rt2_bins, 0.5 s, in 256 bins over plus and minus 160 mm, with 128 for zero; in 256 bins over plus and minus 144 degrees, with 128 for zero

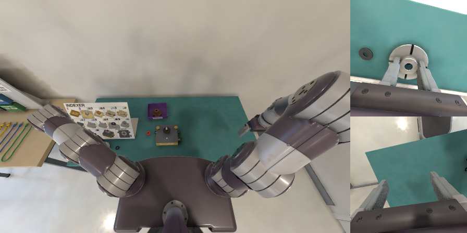R 266 -391 306, 0 0 -100, 0 100 0, 94. L 288 531 27, 0 0 -100, -3 100 0, 40. Base. Head 0 57. Camera 12 1 865, 54 0 -84, 0 -100 0

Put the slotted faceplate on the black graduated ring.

0 128 128 128 128 128 128 0 129 121 152 128 128 128 168 128 128 128 128 128
